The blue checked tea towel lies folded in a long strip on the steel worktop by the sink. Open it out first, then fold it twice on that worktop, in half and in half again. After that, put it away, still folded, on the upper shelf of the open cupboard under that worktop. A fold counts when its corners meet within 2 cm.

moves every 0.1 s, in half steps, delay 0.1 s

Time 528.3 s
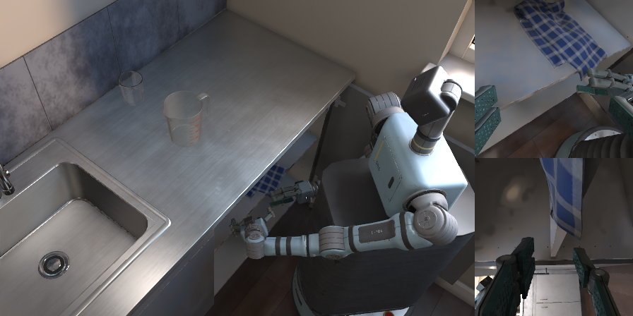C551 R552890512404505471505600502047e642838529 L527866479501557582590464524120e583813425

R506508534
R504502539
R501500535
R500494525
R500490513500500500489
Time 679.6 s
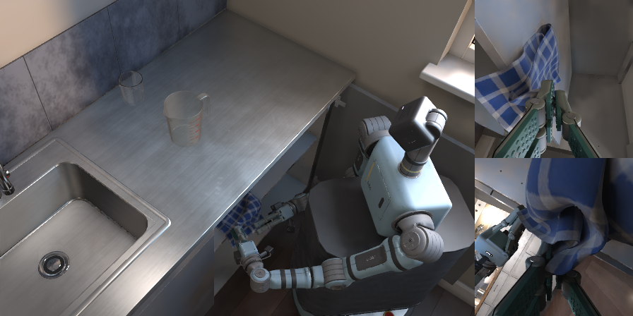C551 R535893483420488441464588530001e630866522 L514873467471526592492403525001e591848416

R502466506480502483500
R502468506480502483500
R501468504479502481500
R500466506479502481500
R503460516477506480500
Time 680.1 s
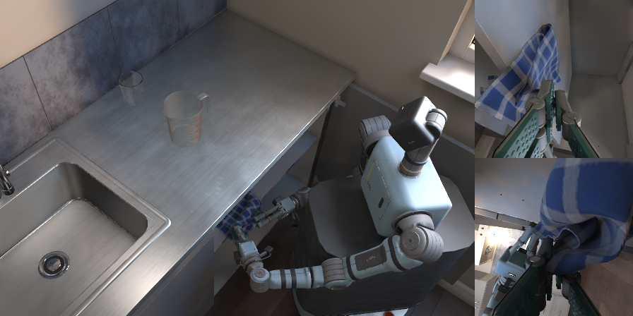C551 R535884484418492444482597513001e638866523 L514873467471526592492403525001e591848416

R506456525474510479500
R510470526481510487500
R513488521491508497500
R512498519496506501500
R512500517
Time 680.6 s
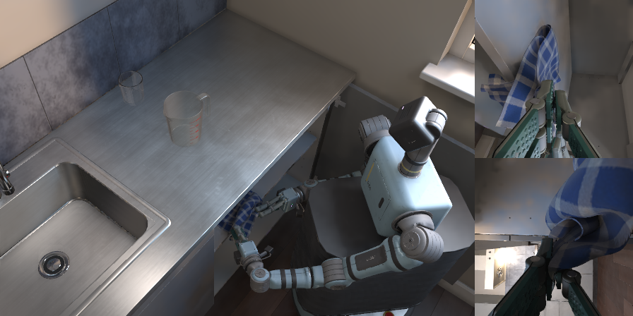C551 R537876490413495450496600498001e645864526 L514873467471526592492404525001e591848416

R508500512500504500500
R503500503
hold
hold
hold
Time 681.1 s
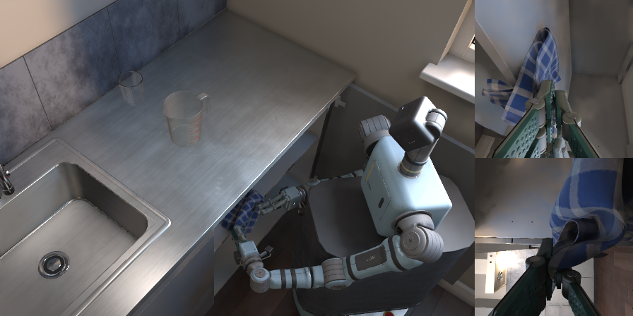C551 R539876492412495453495600497001e647863527 L514873467471526592492404525001e591848416

hold
hold
hold
hold
hold
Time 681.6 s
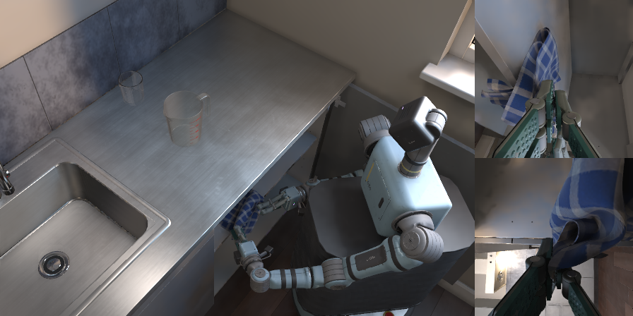C551 R539877492412495452495600497001e647863527 L514873467471526592492404525001e591848416

hold
hold
hold
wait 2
R503518497509498508500
R505534494518496517500
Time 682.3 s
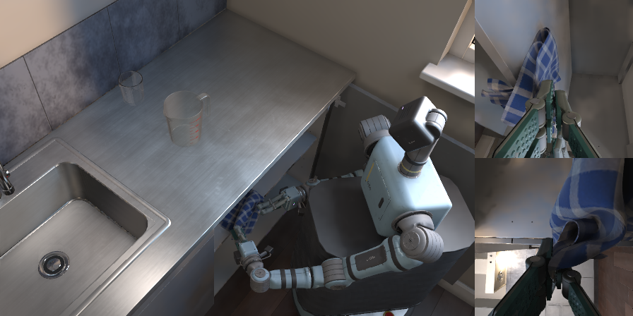C551 R539877492412495452495600498001e647863527 L514873467471526592492404525001e591848416

R506542494521496521500
R506542494521498519500
R503540495525498519500
R501538496530500522500
R499538496531500524500
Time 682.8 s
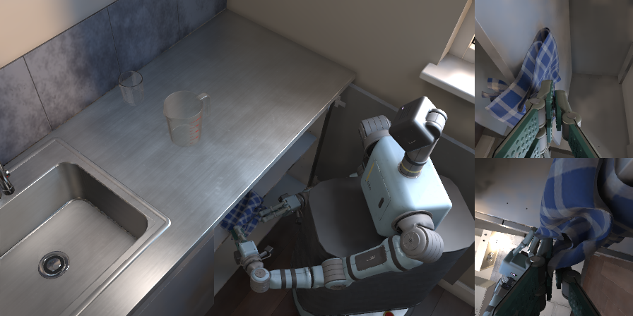C551 R540887491415488448475595518001e642865525 L514873467471526592492404525001e591848416

R499536496530500522500
R497532497529500518500
R494528500526500517500
R492526502524502516500
R494526502521502514500
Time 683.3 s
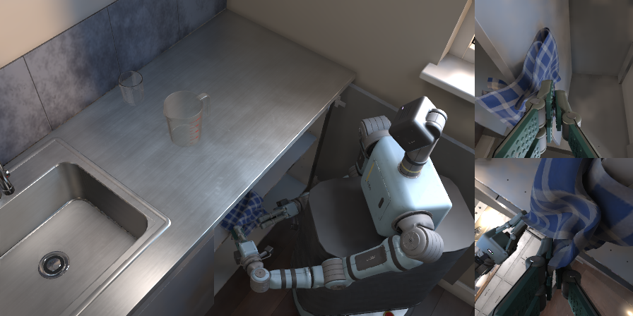C551 R539896490418484446458582540001e633866525 L514873467471526592492404525001e591848416

R496516501514502510500
hold
hold
hold
hold
hold
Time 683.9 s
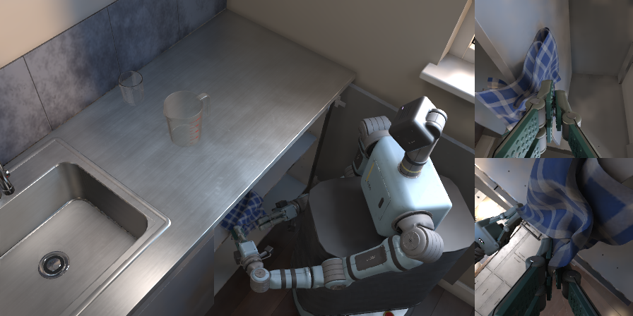C551 R538899490418484445454576547001e629866524 L514873467471526592492404525001e591848416

hold
L500496500
L496480508507498502500
L492464513512494505500
L489456518514492506500
L486456521516492505500
L472458536521486508500
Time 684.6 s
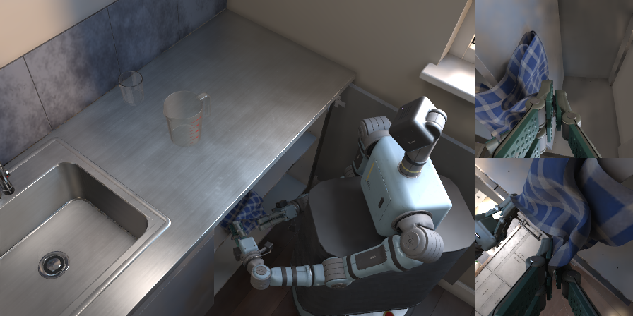C551 R538899490418484445454576547001e629866524 L513866470467520592493402519001e592849418

L455464550522480510500
L452484553514480506500
L456504545504484501500
L459512542497486499500
L462516539495488497500
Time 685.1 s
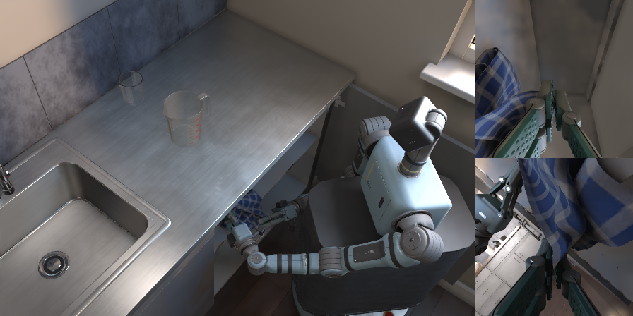C551 R538899490418484445454576547001e629866524 L503860481455505589497400504001e587844425

L477528526490492495500
L491540511485496492500
L499544503483498493500
L501542502485500492500
L500526500490500495500
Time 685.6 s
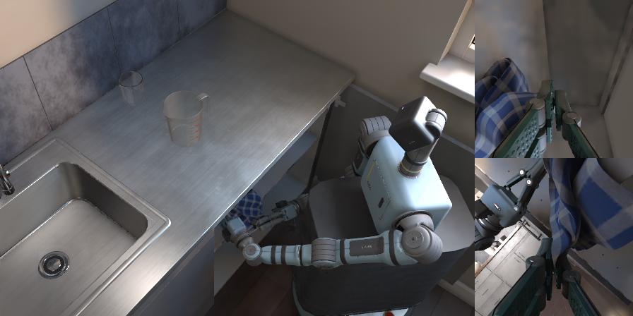C551 R538899490418484445454576547001e629866524 L498868487450514586493401512001e581836428

hold
hold
hold
L510508491499502498500
L519516479499504496500
